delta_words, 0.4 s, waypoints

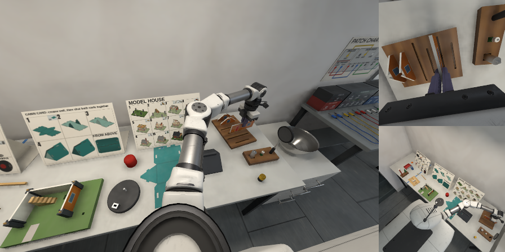R 325 526 553, 0 100 0, 34 0 -94, 5. Base. Camera 651, 0 70 71, 100 0 0

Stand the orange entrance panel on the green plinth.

R right 12 up 38 near 59 close 5 B500500500
